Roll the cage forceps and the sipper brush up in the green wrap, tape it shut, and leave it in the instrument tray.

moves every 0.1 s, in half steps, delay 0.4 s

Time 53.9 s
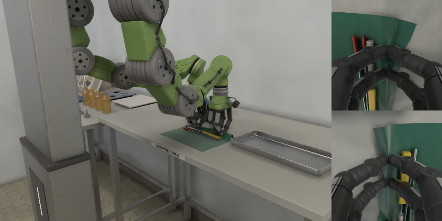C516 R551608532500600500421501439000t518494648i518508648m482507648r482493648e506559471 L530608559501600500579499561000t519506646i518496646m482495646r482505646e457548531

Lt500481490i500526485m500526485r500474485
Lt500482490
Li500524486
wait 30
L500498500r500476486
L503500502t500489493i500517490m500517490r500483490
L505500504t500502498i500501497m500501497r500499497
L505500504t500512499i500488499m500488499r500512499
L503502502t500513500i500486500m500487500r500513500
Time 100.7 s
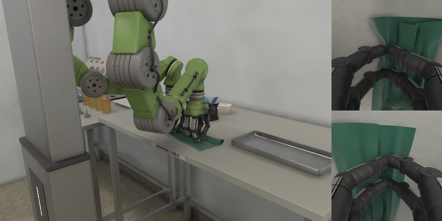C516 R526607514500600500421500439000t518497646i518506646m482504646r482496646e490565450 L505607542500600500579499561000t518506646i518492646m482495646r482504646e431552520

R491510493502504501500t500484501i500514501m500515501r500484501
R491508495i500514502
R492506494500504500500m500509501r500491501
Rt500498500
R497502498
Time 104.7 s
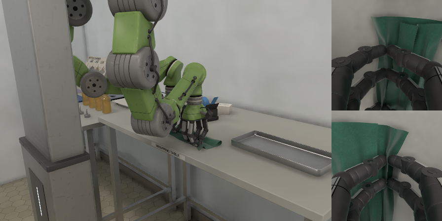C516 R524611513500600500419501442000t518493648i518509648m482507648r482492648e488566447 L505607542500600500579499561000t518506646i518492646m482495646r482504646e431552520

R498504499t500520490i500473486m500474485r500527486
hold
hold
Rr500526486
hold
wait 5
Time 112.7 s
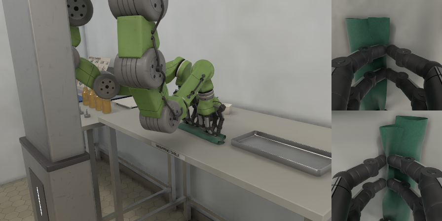C516 R544607529520597516419526447000t518494648i518508647m482506648r482492647e493566455 L527606559521596517580473554000t518506646i518492646m482495646r482504646e441554524

R508500506507500491500 L506500505507502491500
R506500505507500491500 L508500506507500491500
R506498505506500492500 L508498506506500492500
R508498503506500492500 L508500506506500492500
R509498505506500492500 L508500506506500492500
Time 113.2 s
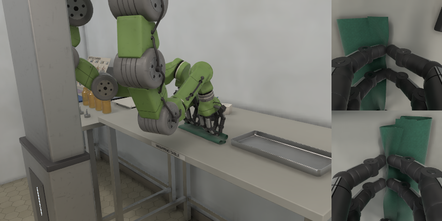C516 R547607531526594521421534448000t518494648i518508647m482506648r482492647e492567454 L529606560527594521578466552000t518506646i518492646m482496646r482503646e439556523

R508500506506500492500 L509500505506500492500
R508500506506500492500 L508498503506500492500
R508500503506500492500 L506498505506500492500
R508500503506500492500 L506500505506500492500
R508500506506500492500 L506500505506500492500
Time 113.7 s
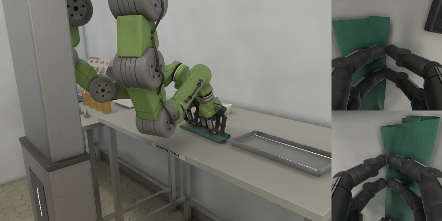C516 R549607532533591526424542450000t518494648i518508647m482506648r482492647e491568452 L532606562534590526576458550000t518506646i518492646m482496646r482503646e438557522

R508500506506500492500 L508498506505500494500
R508498506506500492500 L508500506505502494500
R508498506505500494500 L509500505506502492500
R509498505505500494500 L508500503506500492500
R509500505505500494500 L508498503505500494500
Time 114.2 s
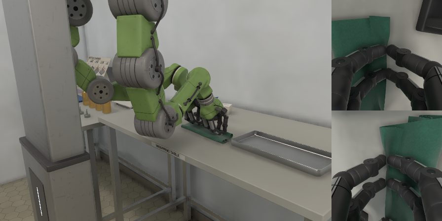C516 R552607534539587530427549453000t518493648i518508647m482506647r482492647e490569450 L534606564539587531573450548000t518506646i518492646m482496646r482503646e436558522

R508500503505500494500 L508498506505500494500
R506498505505500494500 L508498506505500494500
R506498505505500494500 L509498505505500494500
R506500505505500494500 L508500503505500494500
R509500505505500494500 L508500503505500494500
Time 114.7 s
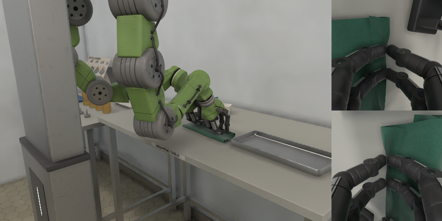C516 R555607536544583534430556455000t518493648i518508647m482506647r482492647e489569449 L537606565545583535570444544000t518506646i518492646m482496646r482503646e435560521

R509498505505500494500 L508500503505500494500
R509498505505500494500 L509500505505500494500
R509498505505500494500 L506500505504500495500
L505498504502500497500
hold
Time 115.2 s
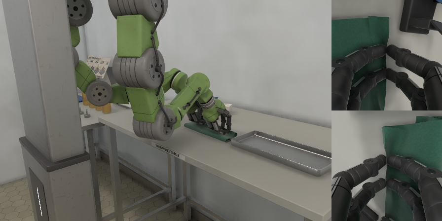C516 R557607538548580537433560457000t518493648i518508647m482506647r482492647e489569448 L539606567548579538567439542000t518506646i518492646m482496646r482503646e435560521

R498500499
hold
hold
L498500499
hold
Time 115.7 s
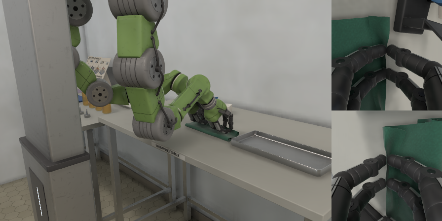C516 R559607539551577540435564459000t518493648i518508647m482506647r482492647e489570448 L541606568551576540565436541000t518506646i518492646m482496646r482503646e435561521

hold
L498498499
hold
hold
hold
hold
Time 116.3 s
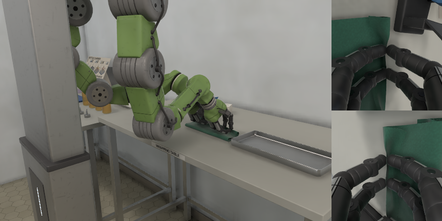C516 R559607539551577540435564459000t518493648i518508647m482506647r482492647e489570448 L541606568551576540565436541000t518506646i518492646m482496646r482503646e435561521

hold
hold
hold
hold
hold
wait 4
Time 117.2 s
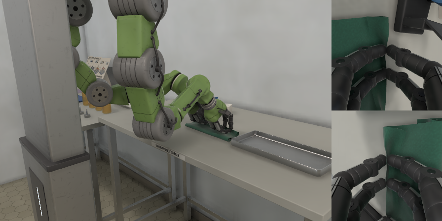C516 R559607539551577540435564459000t518493648i518508647m482506647r482492647e489570448 L541606568551576540565436541000t518506646i518492646m482496646r482503646e435561521

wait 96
R497490498498500503500t500519490i500475486m500475486 L497494498499500502500i500521489
R498482496495500506500t500509494i500486492m500486492r500515492 L494490495496500505500t500492495i500514493m500514492r500487493
R495480496494502508500t500489498i500507498m500508498r500493498 L492486494495500506500t500503499i500501498m500499498r500503498
R494484495493502509500t500477499i500523500m500524499r500478499 L492488494494500508500t500511501i500491501m500488501r500513501
R492490497491500511500t500475500i500527501m500527500r500474500 L491488493493498509500t500511501i500489501m500487501r500514501
R494494495490500513500i500520501m500521501r500480501 L489488494491498511500
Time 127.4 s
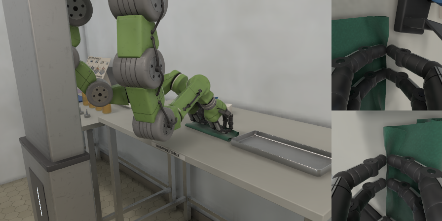C516 R559606539550577539435563458000t518493648i518508647m482506647r482492647e489569449 L541606568551577539565436541000t518506646i518492646m482496646r482503646e435561521

R492498494489500514500t500494500i500508500m500509500r500491500 L491488493490500510500i500495501
R491498493488498516500m500502500r500498500 L489488491489500511500
R489498494488498516500 L486488492489498514500m500499500
R491498495486500517500 L486488492489498514500
R491498493485500519500 L486490492488498516500
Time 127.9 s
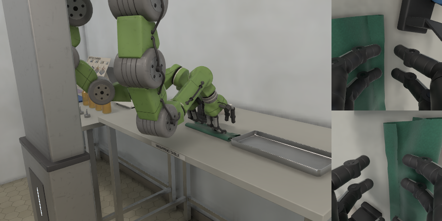C516 R557603538542585532428553454048t518468646i518532647m482532647r482468647e492568454 L538603566544583534569444546019t518518647i518483646m482484647r482517646e438558522

R491498493485498519500 L485490490485498516500
R488500493482496519500 L482488491484498518500
R488500493481496521500 L480488490485498519500
R488500493483498522500 L480490490484498520500
R486502492481498524500 L479492488483498522500
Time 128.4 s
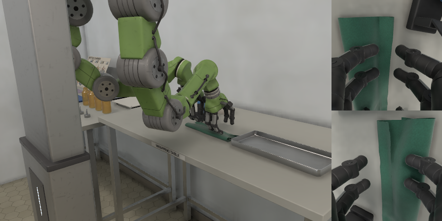C516 R554603536528593523422536448049t518468647i518532647m482533647r482467647e497565460 L535601564533591526575458552021t518518647i518482647m482482647r482518646e442555524

R486502492479496524500 L480494487481496524500
R486502492481496524500 L480494487483496522500
R492500494488498516500 L487494490489498514500
L494496495495500506500
hold
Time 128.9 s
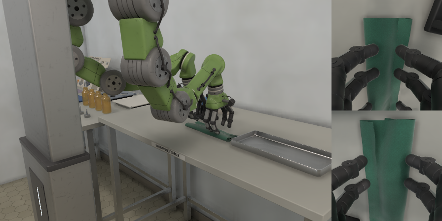C516 R551604534512599510419515443049t518468647i518532647m482533647r482468647e502561466 L530599562519597514579477557021t518518647i518482647m482482647r482518646e447551527

hold
hold
R498498499
R497502498t500502500i500497500m500498500r500502500 L498500499
R494508498t500506499i500491498m500491498r500509498
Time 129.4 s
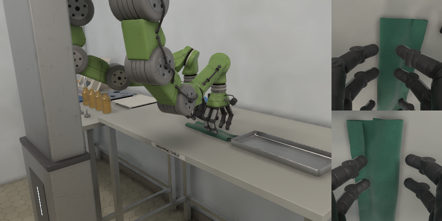C516 R549605533500600500419500441049t518468647i518532647m482533647r482468647e506558471 L528598560508600506580490560021t518518647i518482647m482482647r482518646e451548529

R492514497500502500500t500502500i500497500m500498500r500502500
R491514495t500506499i500492499m500492499r500508499
R494510495500502500500t500499501i500503501m500502501r500498501
R495504496
hold
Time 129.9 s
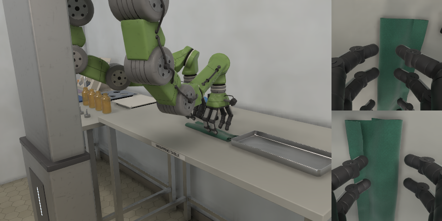C516 R549606532500600500419500441044t518470646i518529646m482530646r482470646e505558471 L528598560508600506580490560021t518518647i518482647m482482647r482518646e451548529

R498500499t500499500m500502500r500498500
hold
hold
R498502499
R501504498
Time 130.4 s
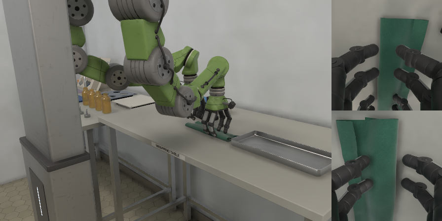C516 R548608532500600500419500442042t518471647i518529647m482529647r482471647e504559470 L527598560508600506580490560021t518518647i518482647m482482647r482518646e451548528

R501504498
hold
R498504499
R498504499
R500504500
R500502500
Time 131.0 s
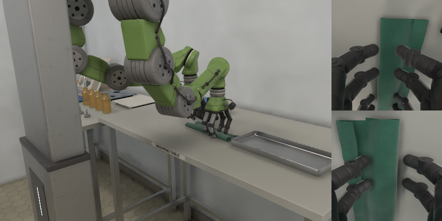C516 R548609532500600500419500442043t518471647i518529647m482529646r482471646e505559470 L527598560508600506580490560021t518518647i518482647m482482647r482518646e451548528

R500504500
hold
R498502499
R500504497
R500506497
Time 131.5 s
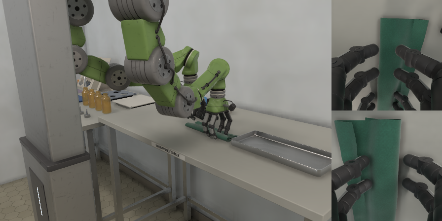C516 R548610532500600500419500442043t518471647i518529647m482530646r482471646e505560470 L527598560508600506580490560021t518518647i518482647m482482647r482518646e451548528

R498498499
Rt500499500
hold
hold
hold
